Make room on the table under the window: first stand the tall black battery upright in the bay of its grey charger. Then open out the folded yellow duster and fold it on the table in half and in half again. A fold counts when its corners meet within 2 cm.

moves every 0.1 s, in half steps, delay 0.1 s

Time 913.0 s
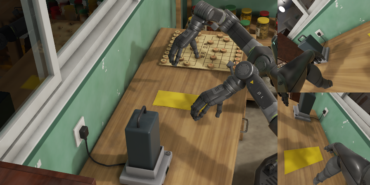C534 R536739659500600500412500453096t515488623i521606624m504606625r487607622l472604602e594729730 L547748572480598496596521517079t515500624i521406626m504406625r488406622l473407608e617733512

Re501486507 Le514488498
Re504480507 Le518482500
R502500499e505478509 L502500499e520476501
Re505476509 Le521474503
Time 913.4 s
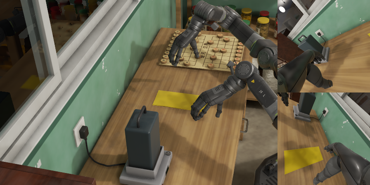C534 R536739660500600500412500453096t515488623i521606624m504606625r487607622l472604602e594727731 L547748572480598496596521517079t515500624i521406626m504406625r488406622l473407608e619730512

Re505476509 Le522474504
Re507472508 Le524472506
Re509470508 Le522472507
R502498499e509468508 Le522472507
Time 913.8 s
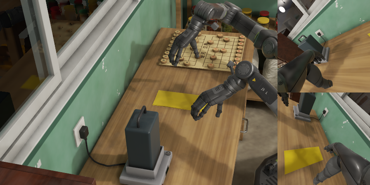C534 R537740660500600500412500453096t515488623i521606624m504606625r487607622l472604602e597720733 L547748572480598496596521517079t515500624i521406626m504406625r488406622l473407608e625722513

Re511466506 L502498499e519472507
Re512462508 Le518474508
R504496499e514456507 Le518476508
Re514454507 L504494499e515476508
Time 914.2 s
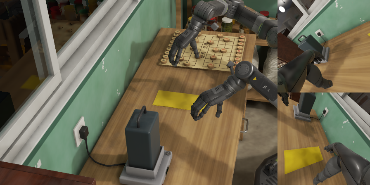C534 R536740660500600500412500453096t515488623i521606624m504606625r487607622l472604602e599711735 L547748572480598496596521517079t515500624i521406626m504406625r488406622l473407608e629717515

Re512454505 L504496499e514478507
R502496499e508462503 Le510484505
Re507468502 L502494499e508486506
Le504490505
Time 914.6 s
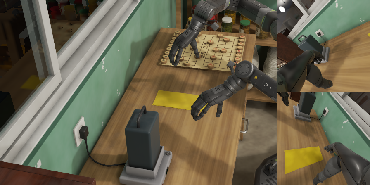C534 R537739660500600500412500453096t515488623i521606624m504606625r487607622l472604602e601703736 L547748572480598496596521517079t515500624i521406626m504406625r488406622l473407608e632713516

hold
hold
hold
L503494500
